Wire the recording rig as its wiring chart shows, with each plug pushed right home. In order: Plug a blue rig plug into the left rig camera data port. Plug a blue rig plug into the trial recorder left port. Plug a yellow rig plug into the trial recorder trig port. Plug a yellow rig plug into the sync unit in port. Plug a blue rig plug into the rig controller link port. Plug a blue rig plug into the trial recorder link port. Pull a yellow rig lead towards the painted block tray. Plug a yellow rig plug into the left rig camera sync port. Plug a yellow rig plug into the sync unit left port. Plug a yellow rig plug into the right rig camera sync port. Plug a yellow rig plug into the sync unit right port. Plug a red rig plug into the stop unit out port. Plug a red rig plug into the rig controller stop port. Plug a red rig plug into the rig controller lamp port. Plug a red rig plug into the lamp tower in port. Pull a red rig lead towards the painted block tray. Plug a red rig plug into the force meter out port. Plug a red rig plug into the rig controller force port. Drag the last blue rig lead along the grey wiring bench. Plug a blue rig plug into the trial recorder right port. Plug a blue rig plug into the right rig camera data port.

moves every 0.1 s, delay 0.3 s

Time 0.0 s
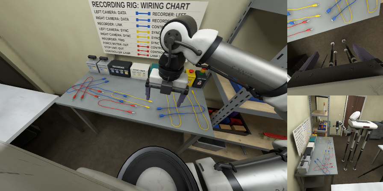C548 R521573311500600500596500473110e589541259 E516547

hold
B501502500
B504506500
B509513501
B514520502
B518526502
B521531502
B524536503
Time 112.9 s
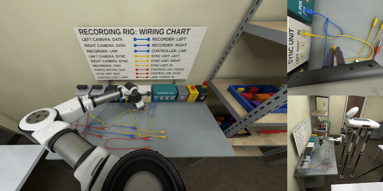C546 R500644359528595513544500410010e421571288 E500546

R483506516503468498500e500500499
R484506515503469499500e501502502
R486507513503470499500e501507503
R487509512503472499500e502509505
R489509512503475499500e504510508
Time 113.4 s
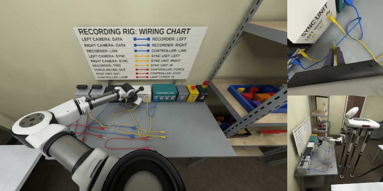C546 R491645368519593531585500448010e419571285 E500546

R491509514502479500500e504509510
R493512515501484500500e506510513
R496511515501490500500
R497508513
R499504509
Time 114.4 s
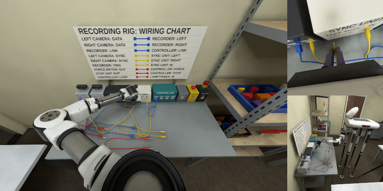C546 R484653380500591541600500500010e423577293 E500546

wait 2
R502500502
R504500505500499500500
R505500507499499500500
R504500507
R503500506
R501500505
R501500504
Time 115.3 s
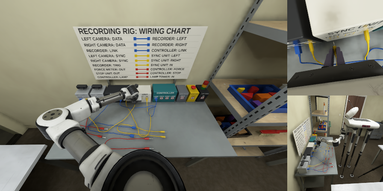C546 R485653382499591541600500501010e424578295 E500546

R501500504
R500500506
R500500508
R500500509
R500500510
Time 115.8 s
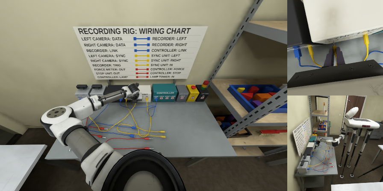C546 R486653385499591540600500501010e425578297 E500546

R500500510
R500501511e504497506
R499501511e502498503
hold
R500500504
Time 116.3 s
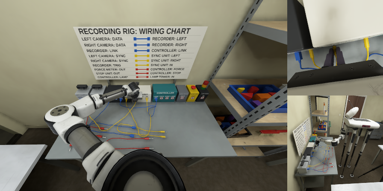C546 R486652387499592539600500501010e427579299 E500546

R500500501
hold
R500500501
hold
hold
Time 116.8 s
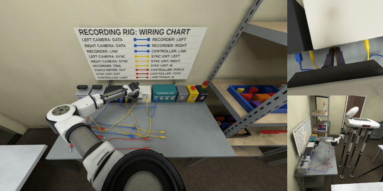C546 R486654388499592540600500501010e427579299 E500546

R500500501500500500515
hold
hold
hold
hold
hold
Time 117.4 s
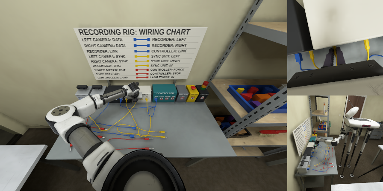C546 R486654388499592540600500501018e427579299 E500546

R500494497
R502484493
R507475485501505500500
R513473477500513500500e491483485
R519478471500521500500e489483481
R525485468500527500500e491487483
